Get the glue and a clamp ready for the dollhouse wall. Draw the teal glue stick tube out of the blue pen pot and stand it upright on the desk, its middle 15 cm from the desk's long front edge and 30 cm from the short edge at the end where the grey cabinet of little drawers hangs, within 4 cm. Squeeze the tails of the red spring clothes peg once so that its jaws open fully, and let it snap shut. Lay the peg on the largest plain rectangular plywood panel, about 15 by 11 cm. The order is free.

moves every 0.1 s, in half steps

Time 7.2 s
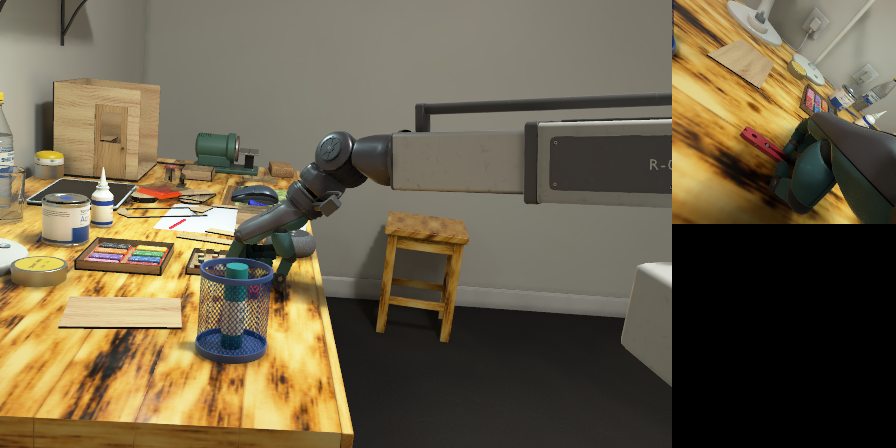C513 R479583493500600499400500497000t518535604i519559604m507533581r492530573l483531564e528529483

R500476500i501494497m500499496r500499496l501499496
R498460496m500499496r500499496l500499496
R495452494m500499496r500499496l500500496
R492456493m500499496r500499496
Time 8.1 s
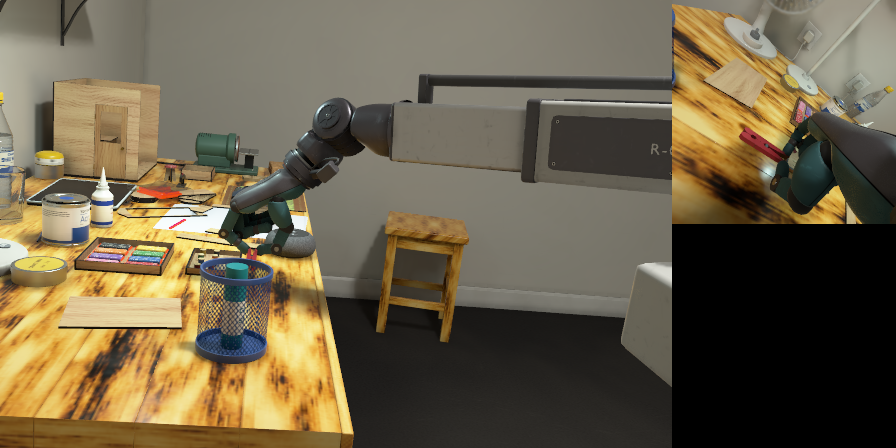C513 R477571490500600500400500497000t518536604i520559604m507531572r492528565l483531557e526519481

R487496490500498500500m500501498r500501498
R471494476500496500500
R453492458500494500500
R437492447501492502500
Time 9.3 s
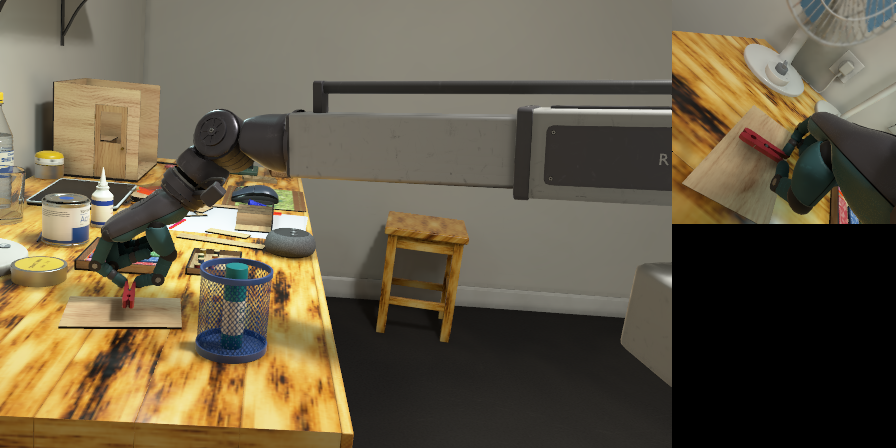C513 R442578459500600500402500480000t518536604i519559604m507532570r492529564l483531557e493524460

R490532493
R497522499
R501512502
hold
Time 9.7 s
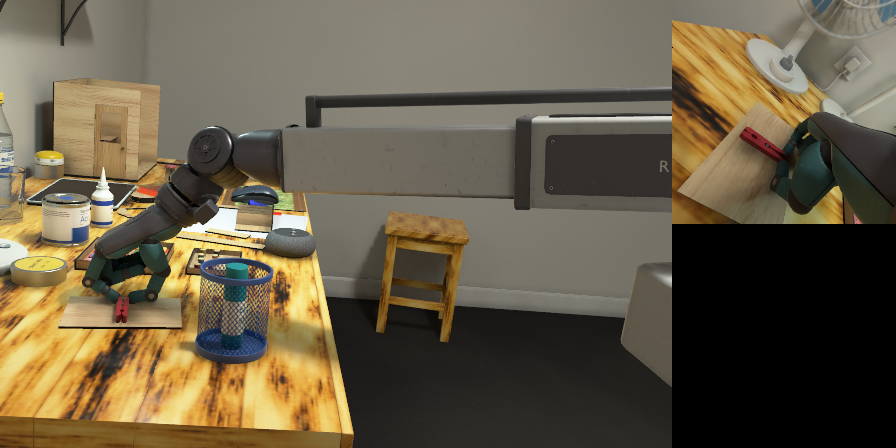C513 R441583458499600500402499480000t518536604i520559604m507532570r492529564l483531557e491529459

hold
hold
Rt501508495i501489493m500500502l501500502
Rt502515491i503483488m500500503r499501500l501500503
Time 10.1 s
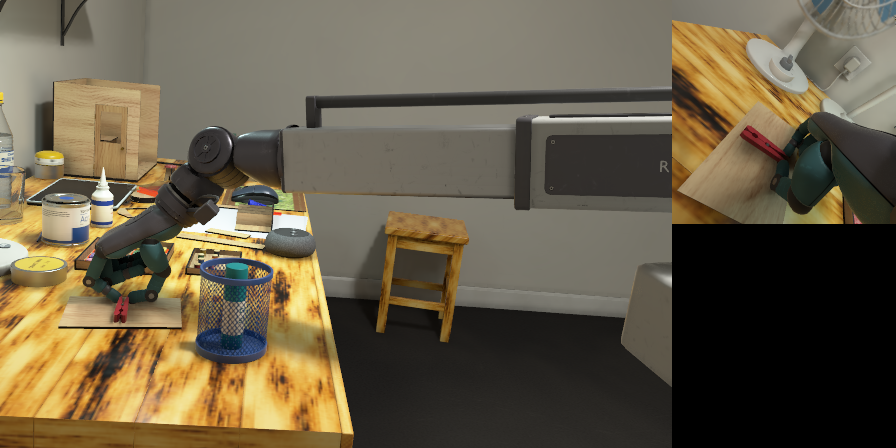C513 R441583458499600500402499480000t518537603i519557603m507532571r492529565l483531557e491529459

Rt503519488i505481485m500500502r499500499l501500502
Rt503519488i504483486m500501500l501500501
Rt503520487i504484488m500500498l501500500
Rt502516491i503487492r500500497l500500499
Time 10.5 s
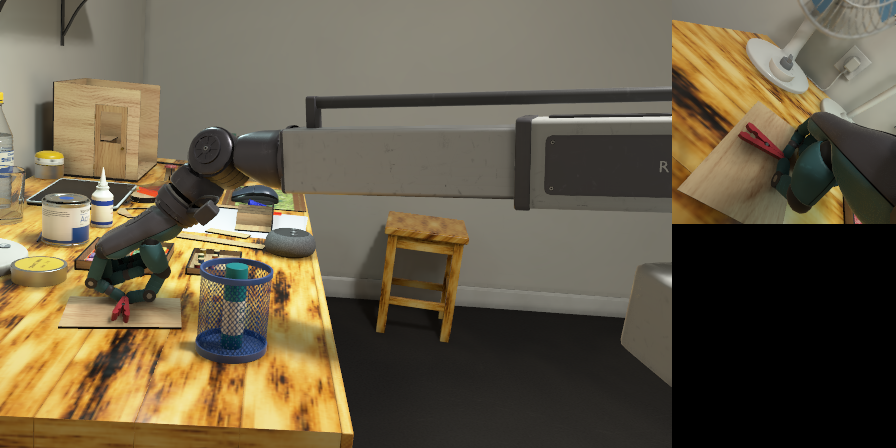C513 R441583458499600500402499480000t518539603i520554602m507532571r492529565l483531557e491529459

Rt501510494i502491495r500500498
Rt501503498i501497498m500500501r500500499
Rt500499500i500500499r500500501l501500501
Ri500500499
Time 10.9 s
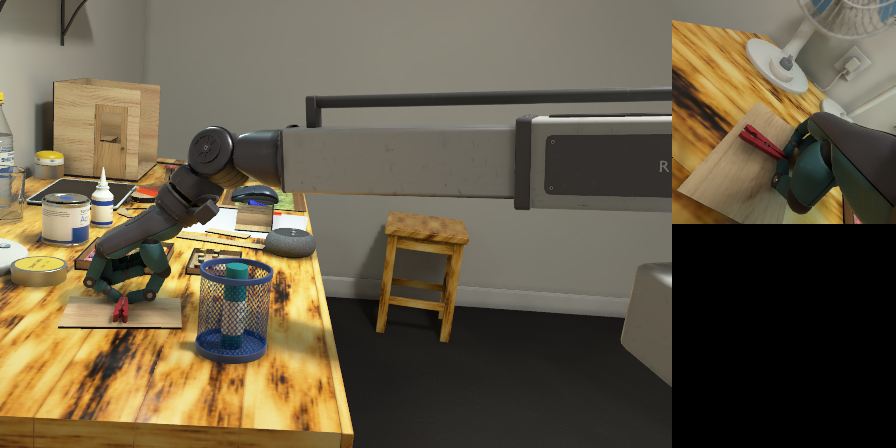C513 R441583458499600500402499480000t518538604i519558604m507532571r492529565l483531557e491529459

Rt500499499i500498498
Rt500499500i501497498l500500501
Rt500497500i501498498
Rt499493499i500503499m500501503r500500503l500500504
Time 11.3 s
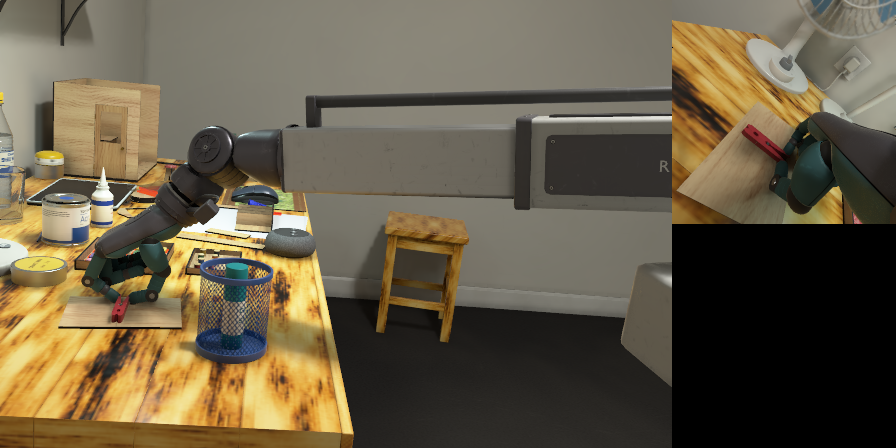C513 R441583458499600500402499480000t518535604i519560604m507532571r492529565l482531557e491529459

Rt499489499i499508500m500502509r499501507l500501505
Rt498489499i498509501r500501505l500501509
Rt499491500m500501504
Rt500499501i499504502m500501503r500501503l500501505
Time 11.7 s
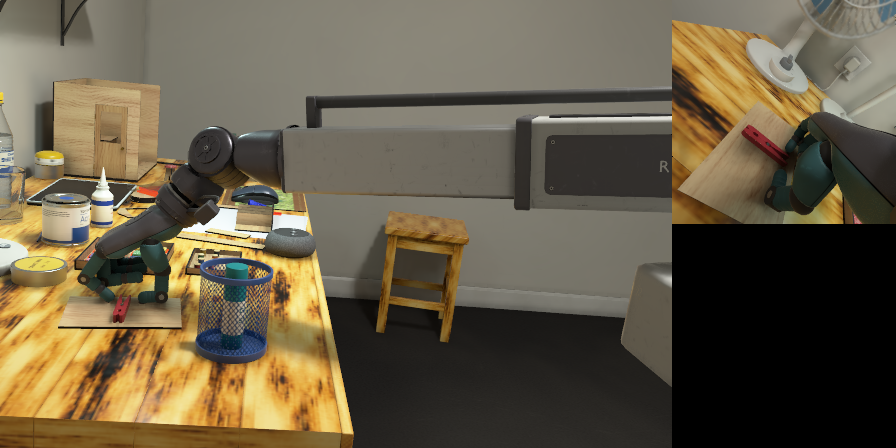C513 R441583458499600500402499480012t517523604i518567604m507534579r492530572l482531565e491529459

Rt500503501i499502502m500501503r499501503
Rt500503500i499500501m499502507r499501505l500501505
R501498502t500503499i500498500
R501490502t501509497i502491497m500500501r500500499l501500500
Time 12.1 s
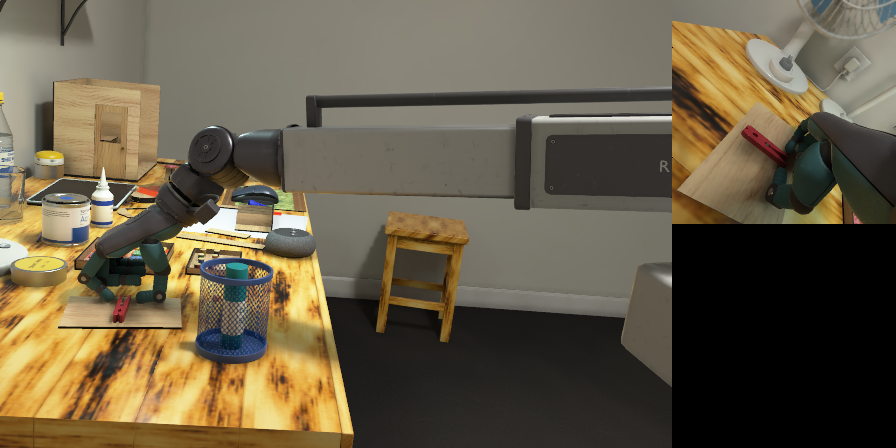C513 R441582458499600500402499480009t517527604i518567604m506536586r491531577l481532570e491529459

R501476502t501514495i502486494m500498496r500499496l502499496
R501460502t500500501i499502501m500501501r500500501l501501501
R501454502
R501458502m500501503l500501502
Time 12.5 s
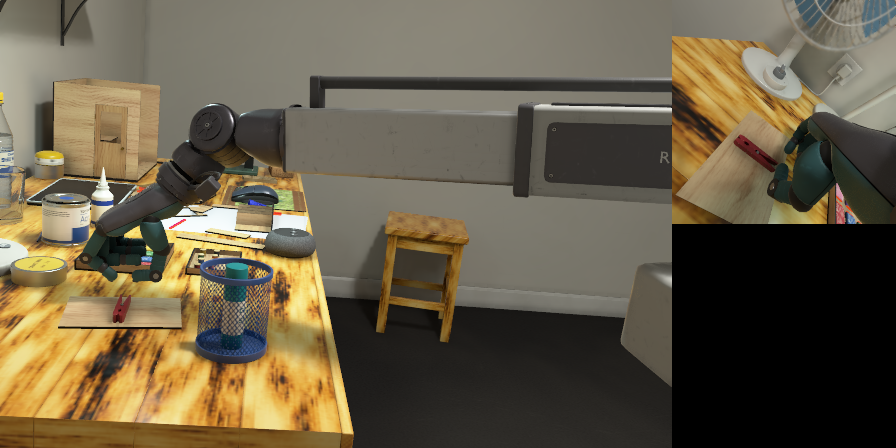C513 R440574458499600500402499480005t517530603i518565604m506536586r491531578l482532570e491523459

R503468501t500496501m500500502l500500502
R501482502m500500501l500500501
hold
hold
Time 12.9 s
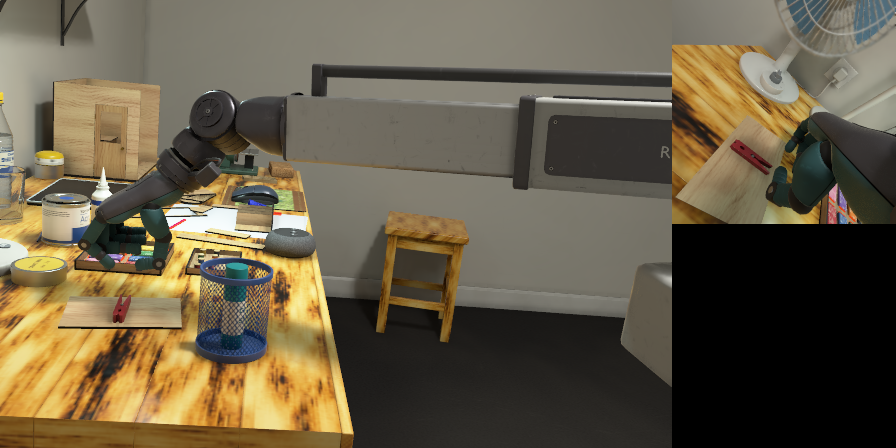C513 R440571458499600500402499480008t518528604i518567605m506536587r491531579l482532570e491519459

R503498501500498500500
hold
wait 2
Rt500497504i499505506
Rt501488512i497516513
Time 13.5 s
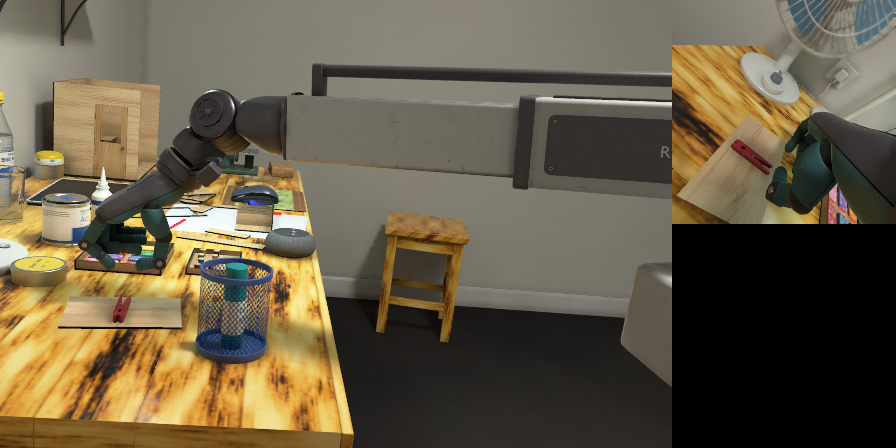C513 R441571458499600500402499480009t518527605i517568606m506536587r491531579l482532570e491519459

Rt501476517i497528514
Rt500470514i499527508
Rt498474507i501521501
Rt497484501
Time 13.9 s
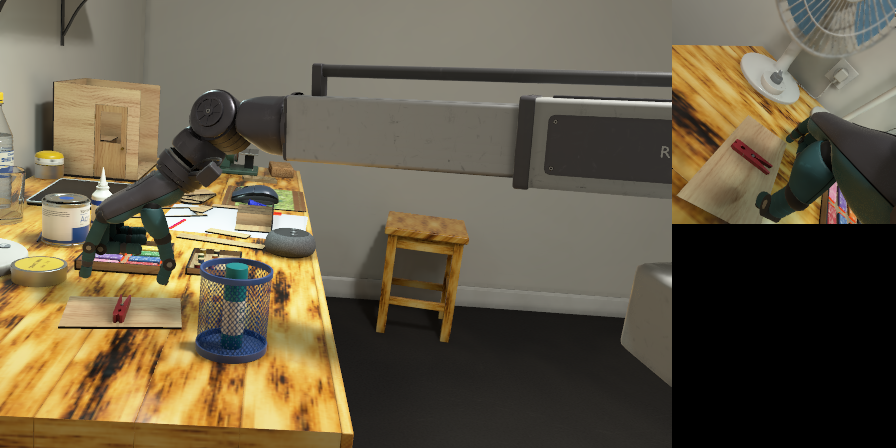C513 R441571458499600500402499480055t518497623i515599620m506536587r491531579l482532570e491519459

hold
hold
R512482497t499501500i500499501
R526462489t500505500i500495502
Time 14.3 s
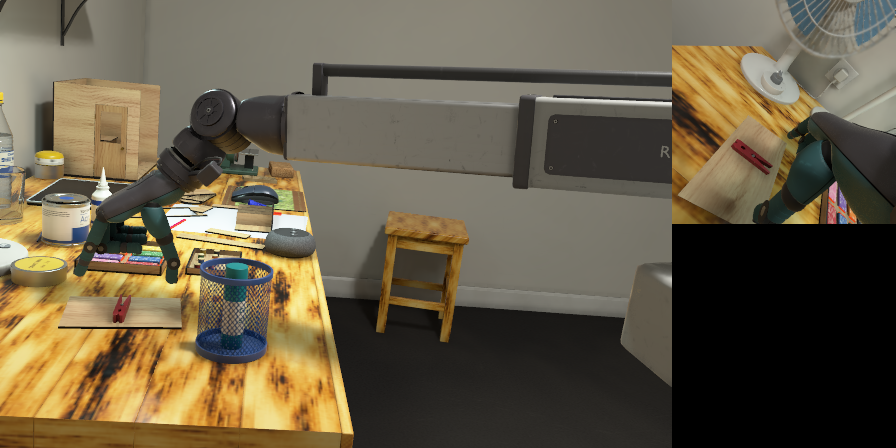C513 R441570458499600500402499480064t515491622i516603619m506536587r491531579l482532570e492518459

R545440478t500509500i500492502
R558428468t500511500i500491503
R568426461t499511500i499490502
R574432456t499511500
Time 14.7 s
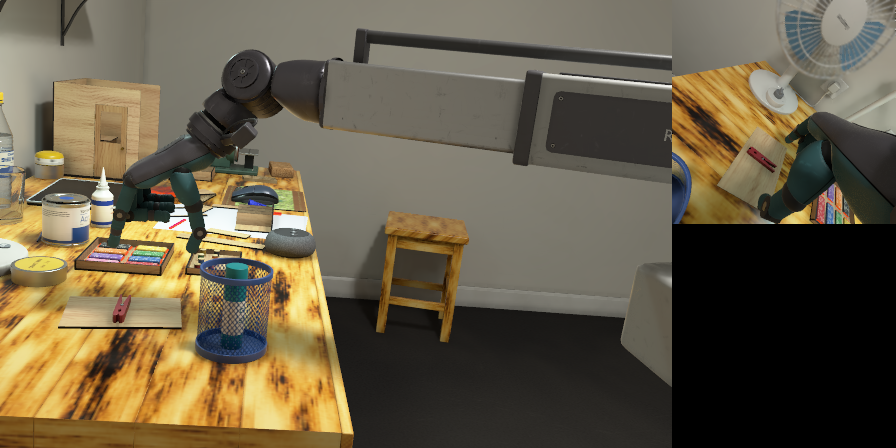C513 R453556451499600500402499480047t515502622i516593621m506536587r491531579l482532570e504506452

R580446453t500511500i500492501
R584456452t500509500i500492501
R588468447t500506500i500490501
R583482445t500504500i500490501
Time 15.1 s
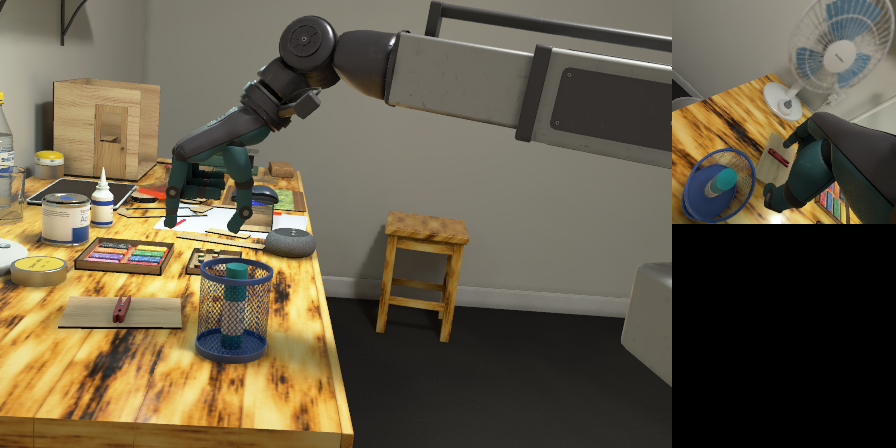C513 R470547440499600500402499480031t515513622i515583623m506536587r491531579l482532570e521498442

R565498455t500504500
R542508472t500505500i500497500
R521508488t500506500i500496500
R507502497t500498499i500492499r500500499
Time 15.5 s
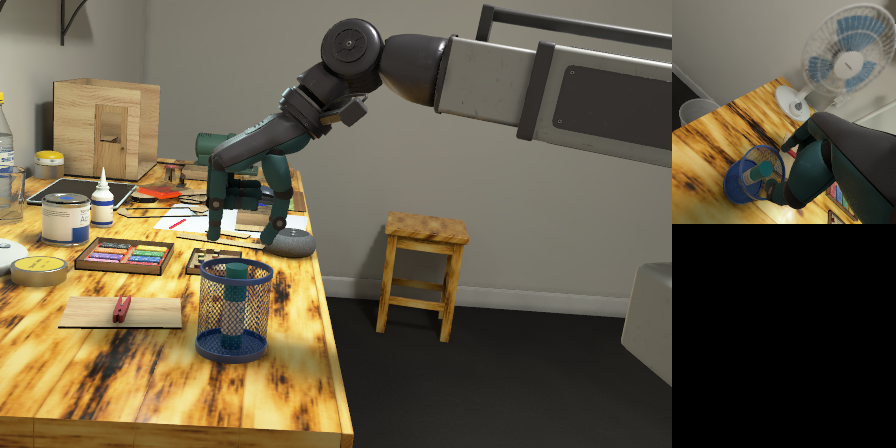C513 R480547433499600500402499480022t515519622i515576623m506536587r491531579l482532570e531499436

Rt501509497i501481497m500499497r500499497l501500498
Rt500497500i500499500m500500499r500500499l500500501
Rt500500501
R501502502t499500501m500501501
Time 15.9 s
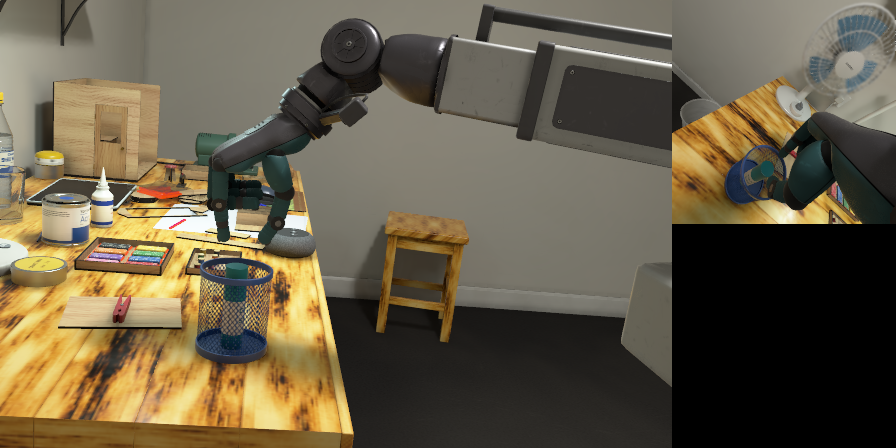C513 R480547433499600500402499480017t515520622i515569623m506536586r491531578l482532570e531499436

R501514502t500503500
R500528500m500500501
R500534500
R499534503
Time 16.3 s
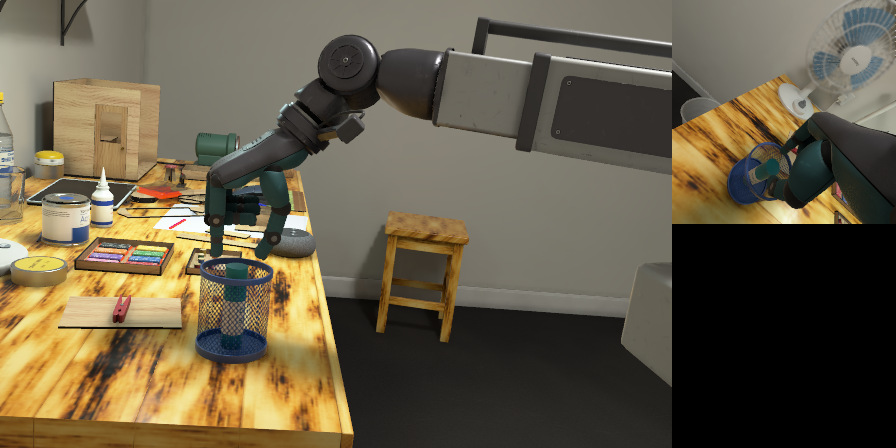C513 R479552433499600500402499480016t515522622i515572623m506536587r491531578l481532571e531503435

R501530502
R503526501
R503514501
hold
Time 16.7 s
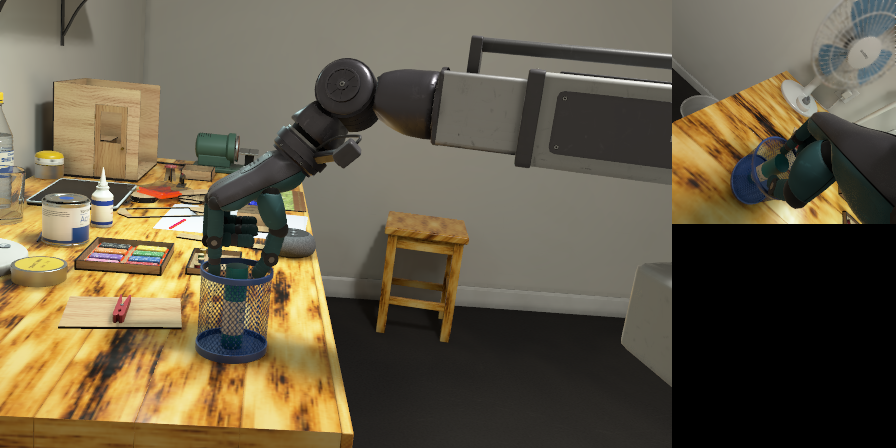C513 R479558433499600500402499480016t515523622i515572623m506536587r491531578l481532571e531507435

hold
hold
Rt500502500i500493499
Rt500504500i500491499
Ri500493499
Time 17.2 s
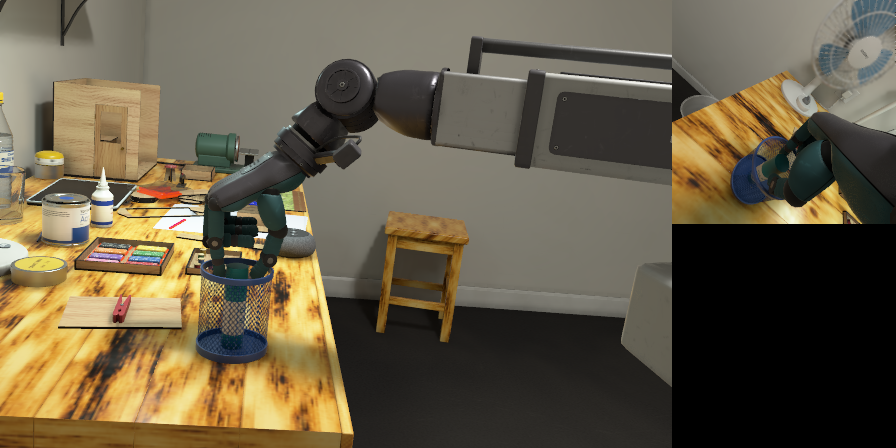C513 R479558433499600500402499480010t515525622i515565622m506536587r491531578l481532571e531507435

Rt500504500i500498500
Rt500501500i500504500
Rt500504499i500498500m500500499r500500499l501500499
Rt501510497i502490498m500498496r500499496l502500497
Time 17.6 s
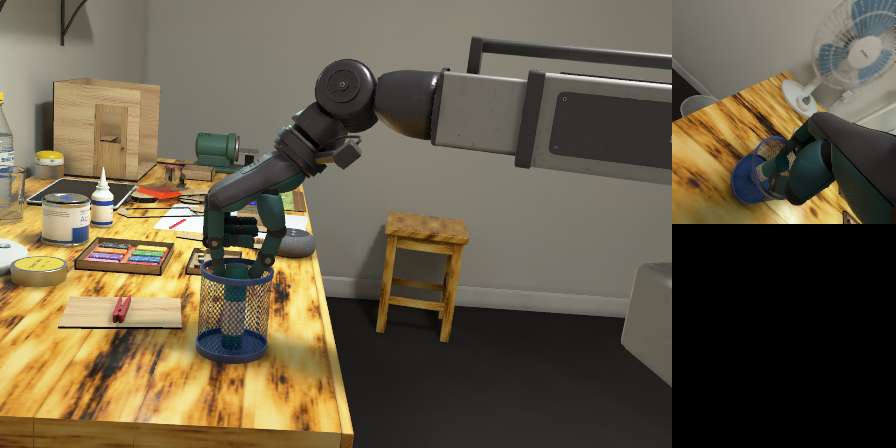C513 R479558433499600500402499480008t515528621i515566623m506536586r491531578l482532570e531507435

Rt501514496i502485497l502499496
Rm500498496r500499496l502499496
Rt501513496m500498496r500499496l502499496
Rt501513496i502487497m500498496r500499496l501500496
